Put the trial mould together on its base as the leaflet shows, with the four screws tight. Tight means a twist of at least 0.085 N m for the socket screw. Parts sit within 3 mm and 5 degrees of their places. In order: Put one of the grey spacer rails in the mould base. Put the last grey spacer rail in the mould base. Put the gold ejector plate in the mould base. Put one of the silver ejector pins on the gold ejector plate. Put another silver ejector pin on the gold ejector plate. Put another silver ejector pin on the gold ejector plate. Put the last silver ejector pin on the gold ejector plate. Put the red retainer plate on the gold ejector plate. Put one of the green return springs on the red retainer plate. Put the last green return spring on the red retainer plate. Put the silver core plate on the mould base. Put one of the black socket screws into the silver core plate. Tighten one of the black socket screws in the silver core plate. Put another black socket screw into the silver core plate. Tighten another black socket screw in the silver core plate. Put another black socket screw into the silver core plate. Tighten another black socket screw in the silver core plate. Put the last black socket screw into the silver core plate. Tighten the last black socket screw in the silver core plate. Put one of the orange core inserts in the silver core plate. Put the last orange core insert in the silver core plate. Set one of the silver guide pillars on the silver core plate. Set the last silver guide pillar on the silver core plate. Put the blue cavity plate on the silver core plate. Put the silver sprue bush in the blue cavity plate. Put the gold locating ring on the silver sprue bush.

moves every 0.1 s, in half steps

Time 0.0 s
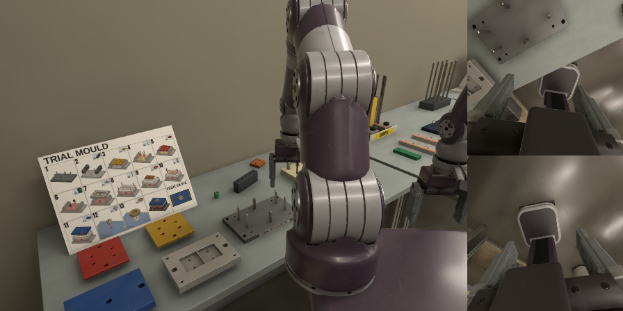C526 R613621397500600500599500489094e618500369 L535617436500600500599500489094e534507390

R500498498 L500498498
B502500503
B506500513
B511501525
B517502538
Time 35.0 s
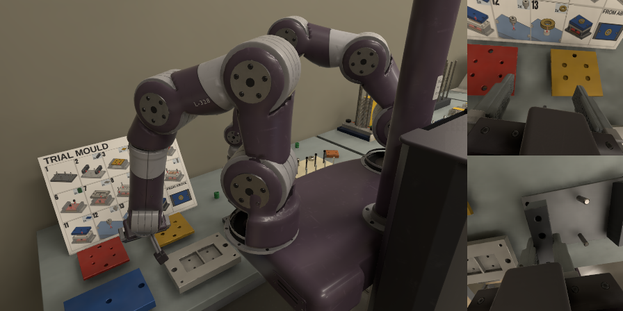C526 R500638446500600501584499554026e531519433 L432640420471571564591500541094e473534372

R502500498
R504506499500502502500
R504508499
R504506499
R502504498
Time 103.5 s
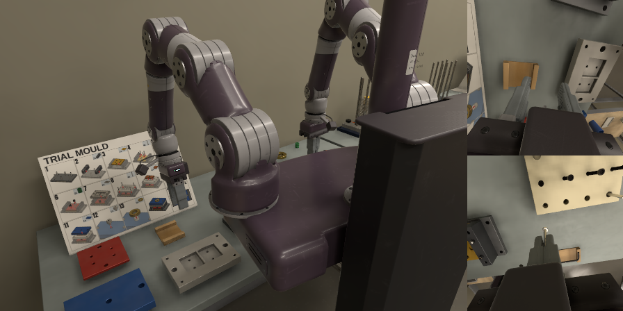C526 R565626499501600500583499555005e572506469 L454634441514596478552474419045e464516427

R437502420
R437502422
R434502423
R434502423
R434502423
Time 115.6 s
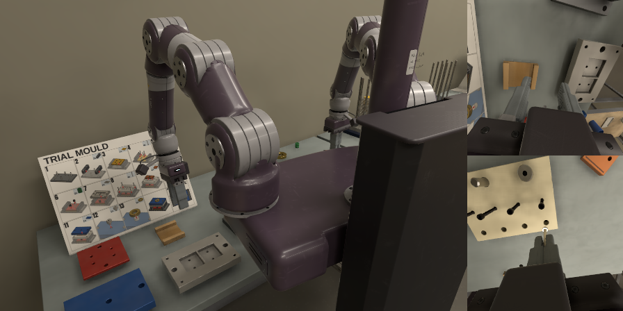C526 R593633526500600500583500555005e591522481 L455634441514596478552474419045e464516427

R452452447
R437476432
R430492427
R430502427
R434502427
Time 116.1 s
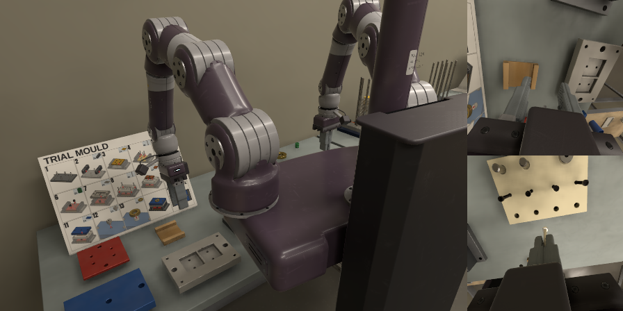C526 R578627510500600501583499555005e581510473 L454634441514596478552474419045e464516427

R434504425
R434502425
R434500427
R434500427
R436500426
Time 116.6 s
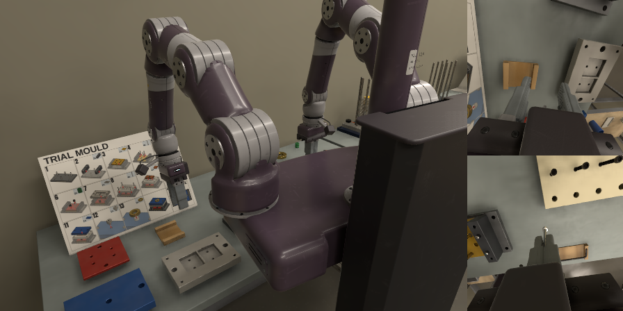C526 R560627491501600501583499555005e569505466 L454634441514596478552474419045e464516427

R438498426e448488475 Le500502498
R436498426
R434502425
R432502425
R432500427
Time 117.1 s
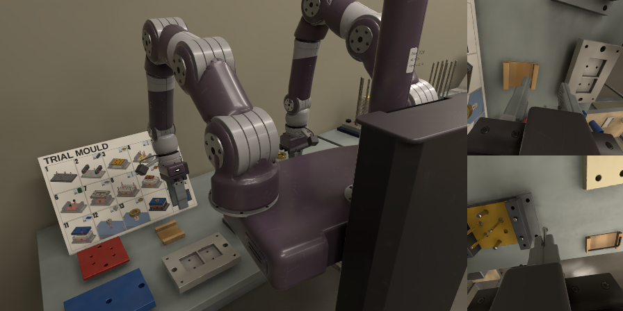C526 R545627475501600500583499555005e554503456 L454634441514596478552474419045e464516427

R442502439
R450506451
R455508458
R454512459
R459526466
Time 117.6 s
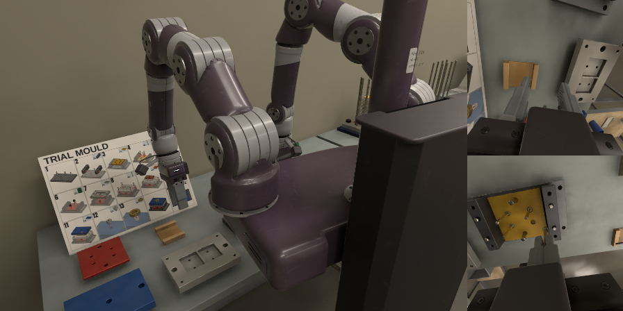C526 R529629460500600500583499555005e543504448 L454634441514596478552474419045e464516427

R466540474
R478548484
R491548492
R499540496
R502526498
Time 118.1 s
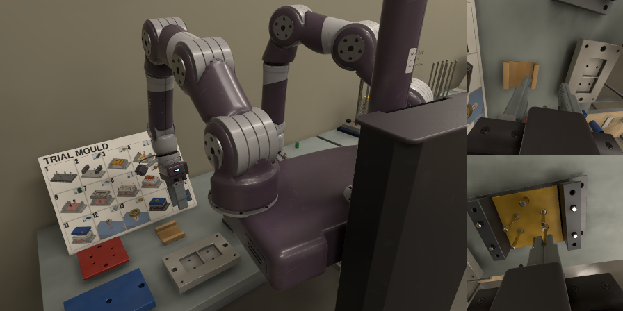C526 R524641456500600500583500555005e535515448 L454634441514596478552474419045e464516427

hold
R502502498
hold
hold
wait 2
R504498501
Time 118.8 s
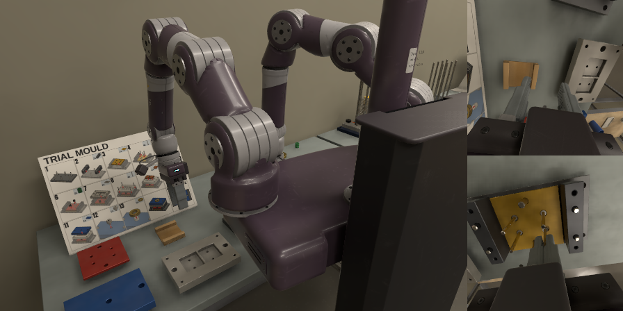C526 R524642456500600500583500555005e534516449 L454634441514596478552474419045e464516427

hold
R504500501
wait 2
R502498498
hold
R503500496
hold
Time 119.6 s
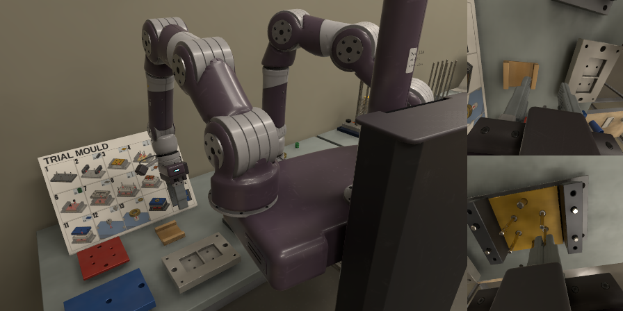C526 R524642457500600500583500555005e534516449 L454634441514596478552474419045e464516427

R504502499
R504504499
R502504500
R502504498
R502504498
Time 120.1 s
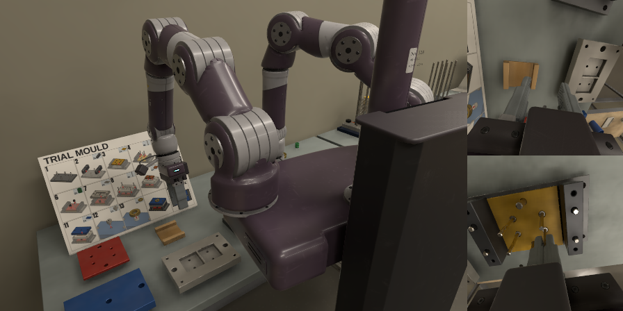C526 R524644457500600500583500555005e534517449 L454634441514596478552474419045e464516427

hold
R502502498
hold
hold
R502502498500500500514
R502502498500500500513
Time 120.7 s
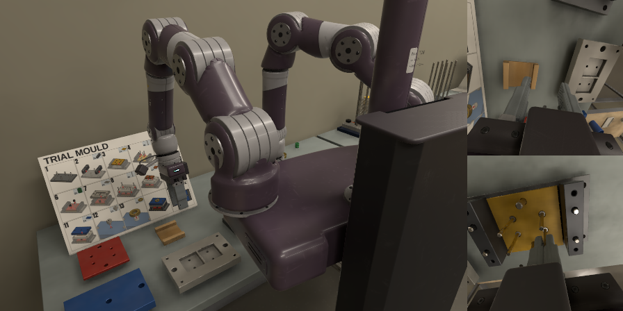C526 R524644457500600500583500555005e534518449 L454634441514596478552474419045e464516427

hold
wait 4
R502498498
hold
hold
R502486498
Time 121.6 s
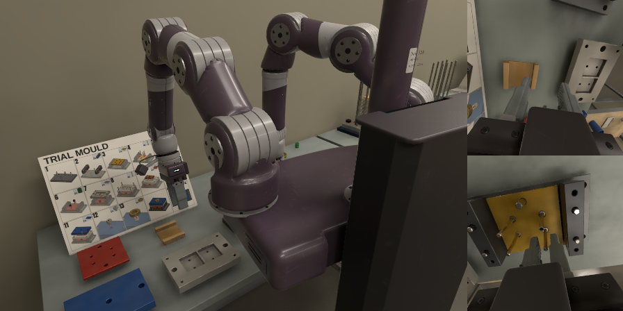C526 R524644456500600500583500555018e534518449 L454634441514596478552474419045e464516427

R500474498
R502460498
R501452494
R491454480
R482466466
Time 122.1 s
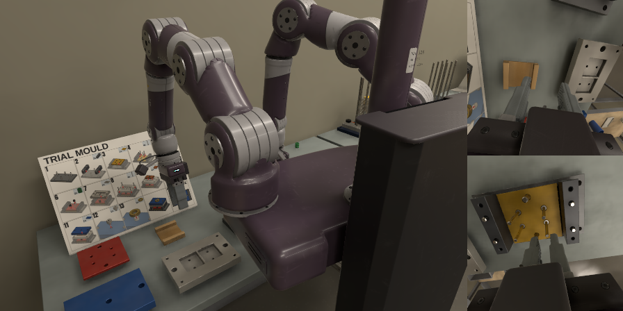C526 R524634455500600500583500555018e537509445 L454634441514596478552474419045e464516427

R486482473
R496494489
hold
hold
hold
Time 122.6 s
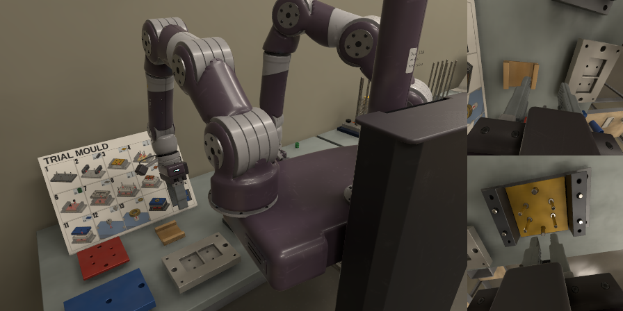C526 R522632452500600500583500555018e536507442 L454634441514596478552474419045e464516427

hold
hold
Re509504495 Le500502502
hold
hold
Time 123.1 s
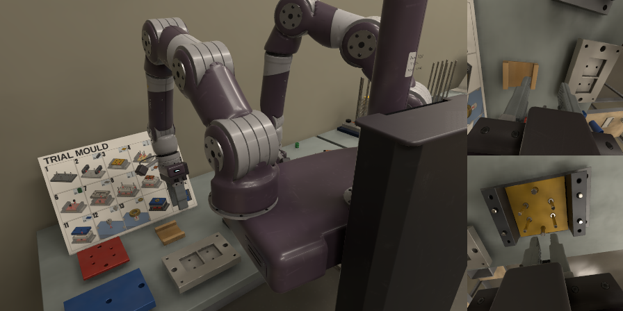C526 R522632451500600500583500555018e537508441 L454634441514596478552473419045e464517427

L502496500
hold
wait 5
R484500489504486501518 L500500502
R465500482506472501500 L499500504
R455502478508466501500 L497500504
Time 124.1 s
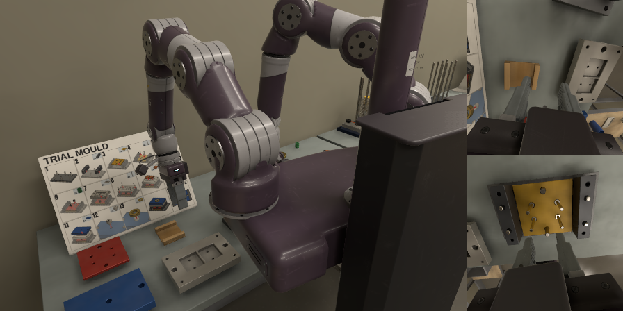C526 R518633450500600502578499563036e535508439 L454634441514596478552474419045e464517427

R455502478508468503500 L497502504
R457500478508468503500 L497502506
R459500479508468503500 L499502506
R455502478508466503500 L499502506
R453502478508466501500 L499502504
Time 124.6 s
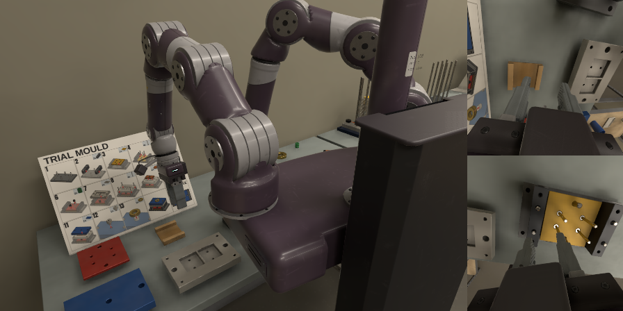C526 R507633445497600508558495581036e530511430 L453635443514596478552473419045e463518428

R455500478508468501500 L499502504
R455500476508468503500 L497502504
R455502476508466503500 L497500504
R457504478508466503500 L497502506
R466508488508468501500 L491506505
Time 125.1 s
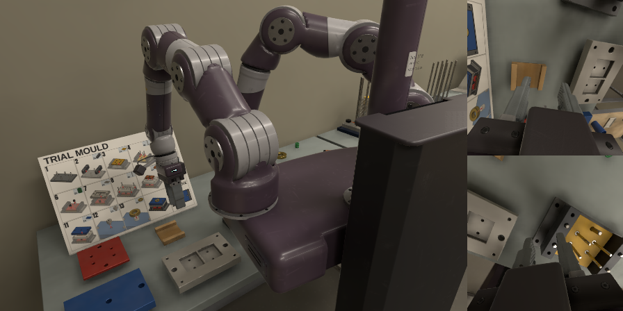C526 R493634439492599514528489595036e526514423 L451636444514596478552473419045e462520429

R472514499510470500500 L486512502
R475516504510470500500 L482514501
R477516506510470500500 L480512500
R479518506512470500500 L480512500
R479518504512470500500 L482514501
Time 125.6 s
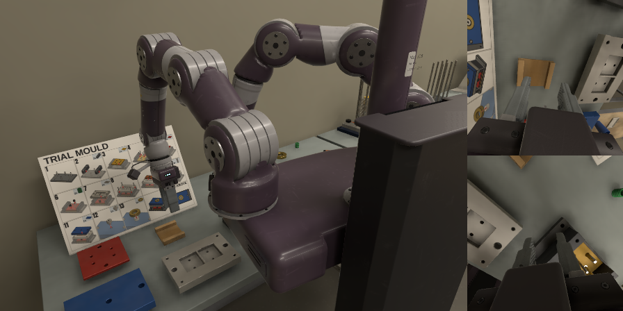C526 R486639440488597520500480598036e523521421 L446640445515596478552473419045e459524429

R477516502512470500500 L482514501498500500500
R477516502513470498500 L484514501
R477518504513470498500 L482514501
R477516502510472500500 L482512501
R488510500506482501500 L490506500
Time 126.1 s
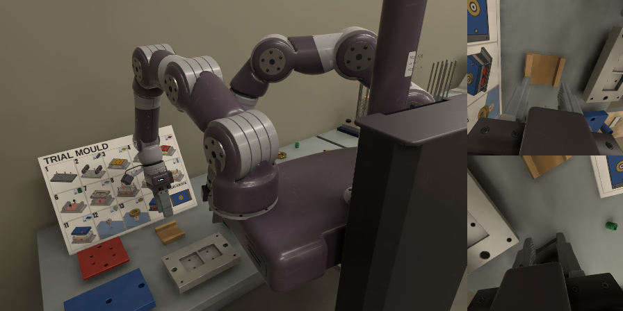C526 R479644441483595526474470592036e521528420 L441644445515596477552472419045e455530429

hold
L502498498
hold
hold
hold
L504498501
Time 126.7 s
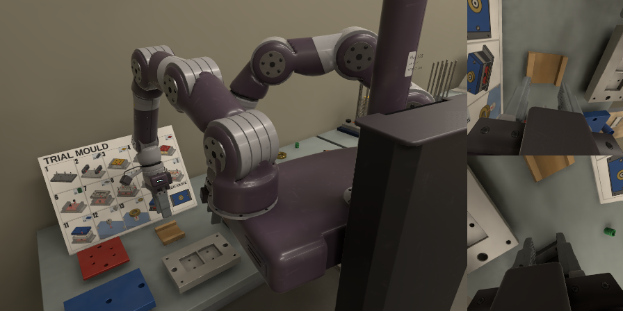C526 R478645441482595527471469591036e521528420 L440644445515596477552472419045e455531429

hold
hold
hold
hold
R502498500e504506499 Le500502502
hold
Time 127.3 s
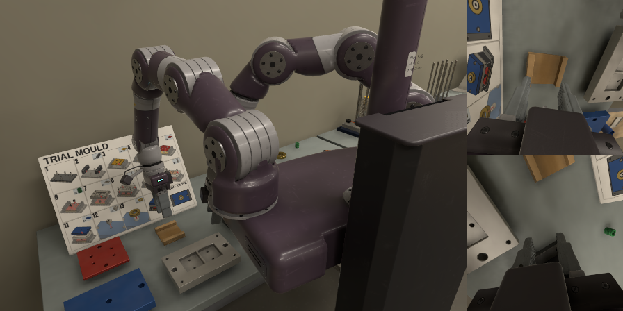C526 R478645441482595527471469591036e521529419 L440644446515596477552473419045e455530429

hold
hold
R502498498
hold
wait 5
Re511510498 Le500502502
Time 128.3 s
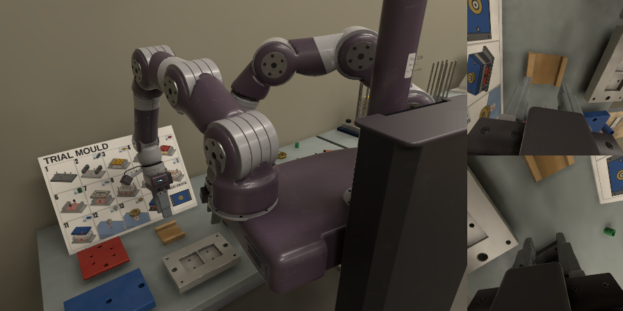C526 R478645441482595527471469591036e522529419 L440644446515596477552472419045e455530429

hold
hold
hold
hold
hold
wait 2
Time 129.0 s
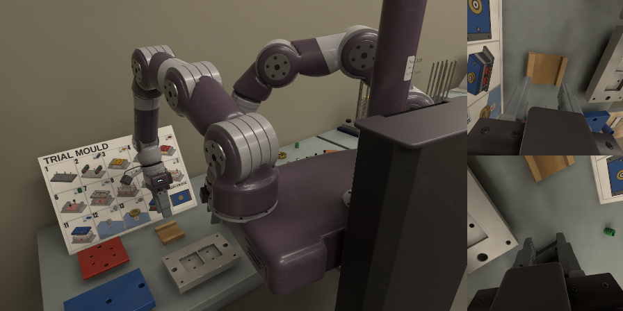C526 R478645441482595527471469591036e523530419 L440644446515596477552472419045e455530429

Re508508499 Le500502502
Re517514497 Le500502502
hold
hold
hold
hold
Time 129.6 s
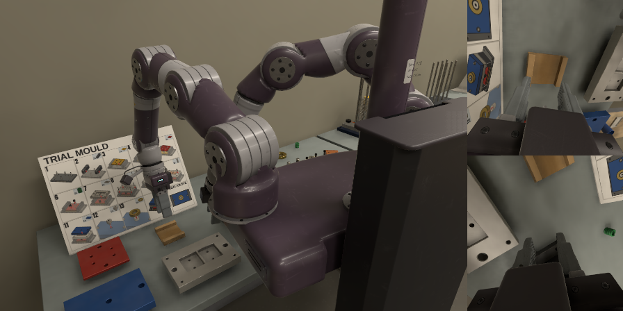C526 R478645441482595527471469591036e526531419 L440644446515596477552472419045e455530430

hold
Re505508497
Re513512498 Le500502502
Re517514497 Le500502502
hold
hold
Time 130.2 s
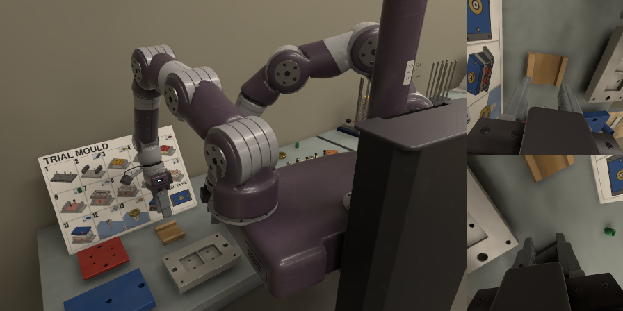C526 R478645441482595527471469591036e528533418 L440644446515596477552472419045e455530430

hold
hold
hold
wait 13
R485504491502494498500 L509504508
R466508484505488497500 L514510515
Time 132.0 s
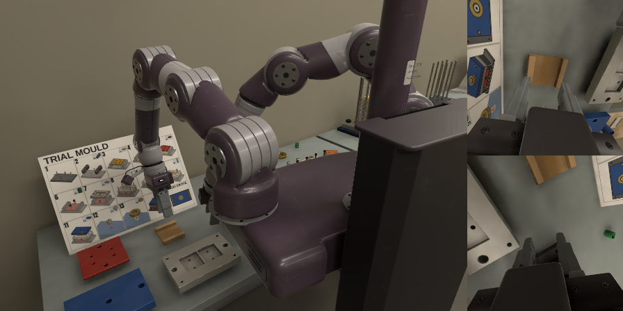C526 R476645440482595527468468589036e527534418 L441645447515596477552472419045e455531430

R456510482507484497500 L515514517
R458508485506484499500 L517514517
R458508485504486499500 L517514519
R460506485504486499500 L517514517
R468506488504488499500 L510508510
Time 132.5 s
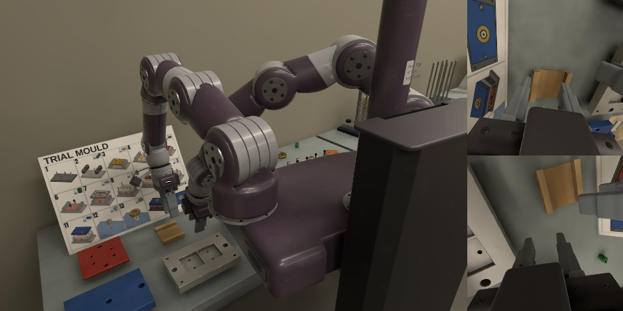C526 R465648436481594529457466583036e521540415 L444649451515596477552472419045e458535434

R477506494506490499500
R482506497506490499500
R486506500504490499500
R492502501
hold
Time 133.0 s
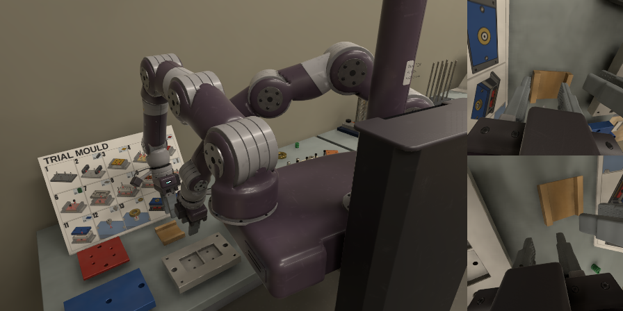C526 R460650436480593531450463578036e518544414 L445649451515596477552472419045e458536434

R502498498
hold
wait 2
B500503500
B498511500
R500498498502500500500 B496523500
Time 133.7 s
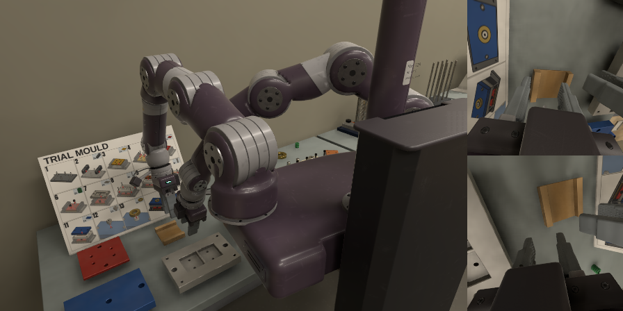C526 R460650435480593531450463578036e517545413 L444649451515596477552472419045e456536433

R497500495 B494535500
B493546500
B492554499
L498500498 B491559499
B490560500
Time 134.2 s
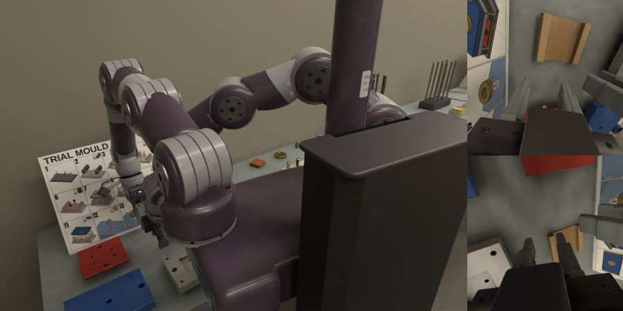C526 R438650421480593532450462578036e496545399 L422650437515596477552472419045e436536420

B490559500
B491555500
B492549500
B494540500
B496529500
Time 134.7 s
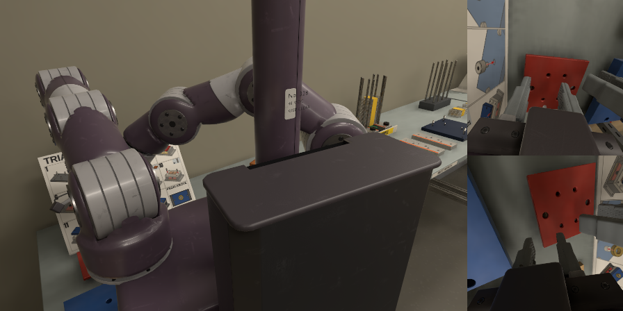C526 R414650406480593532450462578036e473545384 L399650422515596477552472419045e413536405

B498517500
hold
R508496501
hold
hold
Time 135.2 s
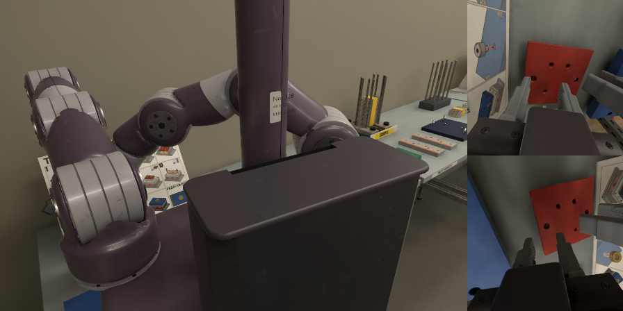C526 R412650405480593532450462578036e469544382 L397649421515596477552472419045e409536403

hold
hold
hold
hold
R495504503 L503504505
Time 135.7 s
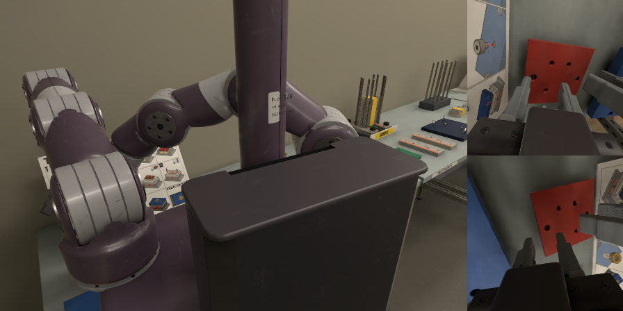C526 R411650404480593532450462578036e469545382 L396650420515596477552472419045e409536403

R485510505 L502512511
R481514507 L500518512
R483512507 L500516512
R491512505 L503514507
R498512502 L504512503
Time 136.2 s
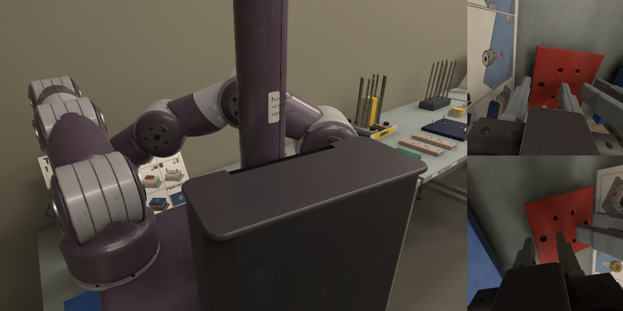C526 R407654406480593532450463578036e467550383 L396654423515596477552472419045e409541404

R502512500 L504510499
R502510500 L503508496
R502506500 L503506496
hold
hold
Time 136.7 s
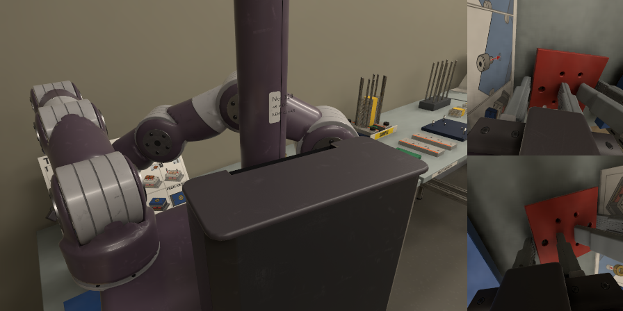C526 R407656406480593532450462578036e467553383 L396656423515596477552472419045e409543405

hold
hold
R500496500 L503498494
R495496503 L506500491498500500500
R495496503502500502500 L506500491
R495492505 L508500489496500497500
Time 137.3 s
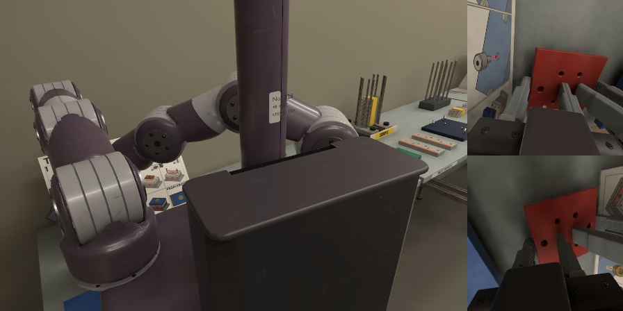C526 R406656406480593532450462578037e466553384 L396656422515596477552472419046e409543404

R495486503 L510494490
R497482504 L510488490
R495480503 L510484490
R495480505 L510484490
hold
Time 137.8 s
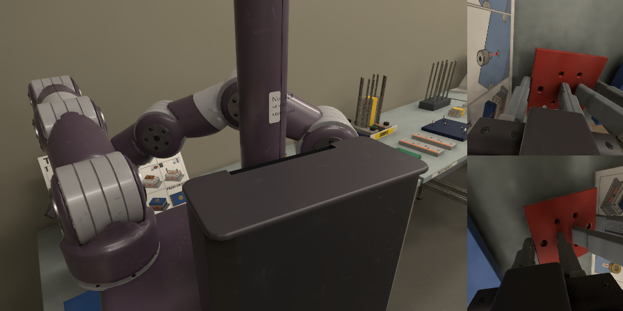C526 R406653407480593532450463578037e467550384 L396653422515596477552473419046e409540404

R495490505
hold
hold
B500497500
B502488500
B504475500
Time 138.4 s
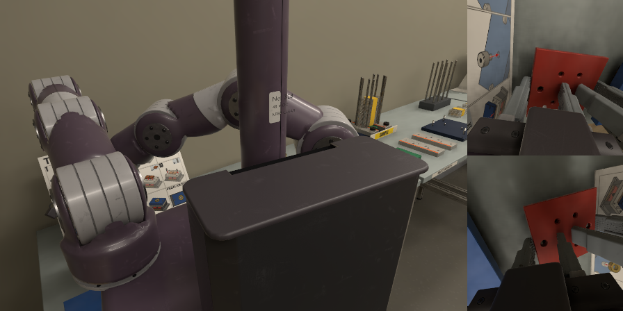C526 R407653407481593532450463578037e468550385 L397653423515596477552472419046e411540405

B506462500
B507450500
B508442500
B509438500
B510436500
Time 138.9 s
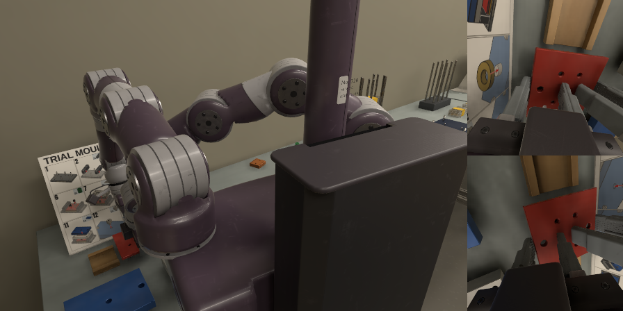C526 R431653422480593531450463578037e491550399 L421653438515596477552473419046e434540419

B509438500
B508443499
B507452499
B506462500
B504474500
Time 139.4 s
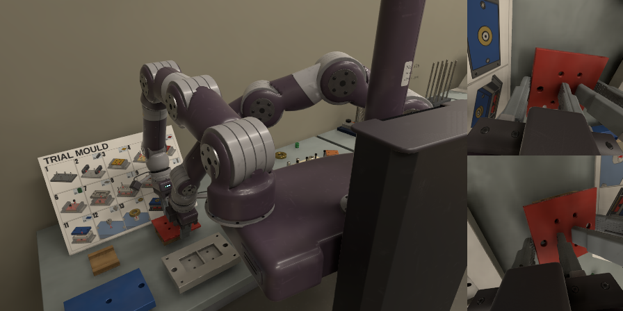C526 R453653436480593531450463578037e514550414 L443653452515596477552472419046e457540434

B502487500
hold
hold
hold
hold
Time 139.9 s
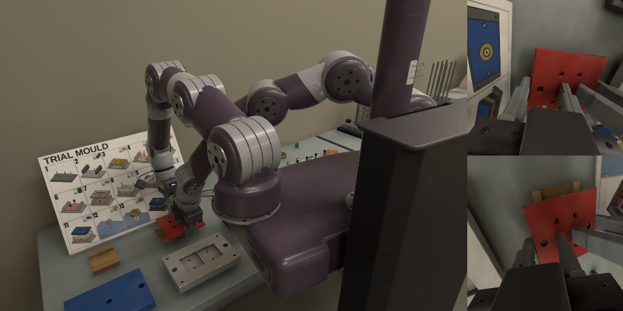C526 R456653438481593532450463578037e517550415 L446653454515596477551472419046e460540436

hold
L512498492
hold
hold
hold
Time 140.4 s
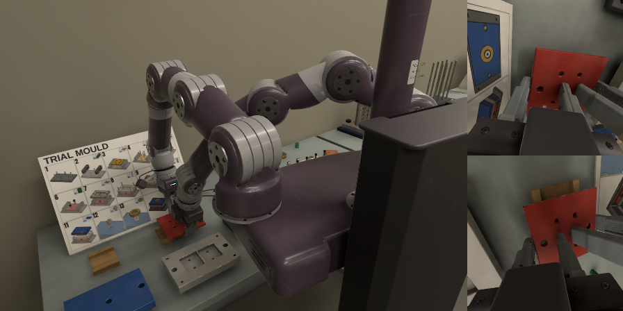C526 R457653438480593531450463578037e517550415 L447653454515596477551472419046e460540436

hold
R499492506 L512498490
R509482508 L524486492
R523468510 L536474494
R538458513 L553464497
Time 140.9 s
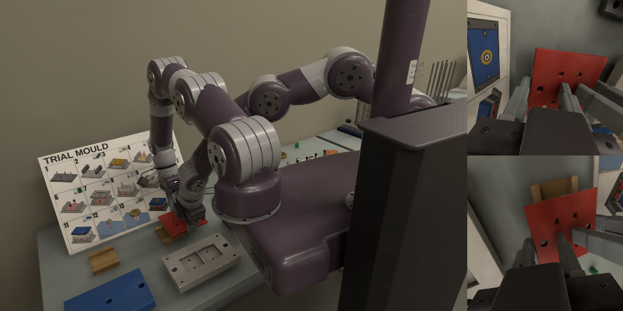C526 R459650439480593531450463578037e519546416 L449651455515596477552473419046e462537436

R552454513 L567460500
R562450515 L581452500
R570444516 L587446499
R578446518 L593450500
R582456518 L595460500
